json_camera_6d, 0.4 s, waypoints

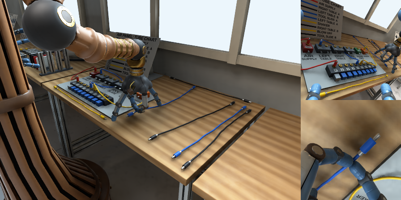R -57 50 976, 1 90 44, -57 -36 74, 0, tips 0 -9 166, 122 0 174, 0 10 166, -121 0 175. L -662 -279 1167, 98 -10 16, 4 -71 -70, 195, tips 0 110 179, 110 0 179, 0 -109 179, -109 0 179. Camera 505, 0 -90 -44
{"right": {"position": [-0.057, 0.050, 0.976], "rotation": [-0.820, 0.258, -0.510, -0.572, -0.360, 0.737], "gripper": 0.000, "thumb": [0.000, -0.009, 0.166], "index": [0.122, 0.000, 0.174], "middle": [0.000, 0.010, 0.166], "ring": [-0.121, 0.000, 0.175]}, "left": {"position": [-0.662, -0.279, 1.167], "rotation": [-0.189, -0.699, 0.690, 0.044, -0.708, -0.705], "gripper": 0.195, "thumb": [0.000, 0.110, 0.179], "index": [0.110, 0.000, 0.179], "middle": [0.000, -0.109, 0.179], "ring": [-0.109, 0.000, 0.179]}}

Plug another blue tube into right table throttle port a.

{"right": {"position": [-0.051, 0.016, 0.973], "rotation": [-0.844, 0.244, -0.478, -0.537, -0.372, 0.757], "gripper": 0.000, "thumb": [0.000, -0.001, 0.160], "index": [0.121, 0.000, 0.175], "middle": [0.000, 0.001, 0.158], "ring": [-0.122, 0.000, 0.175]}, "left": {"position": [-0.663, -0.279, 1.167], "rotation": [-0.189, -0.697, 0.691, 0.044, -0.709, -0.703], "gripper": 0.195, "thumb": [0.000, 0.110, 0.179], "index": [0.110, 0.000, 0.179], "middle": [0.000, -0.110, 0.179], "ring": [-0.110, 0.000, 0.179]}}
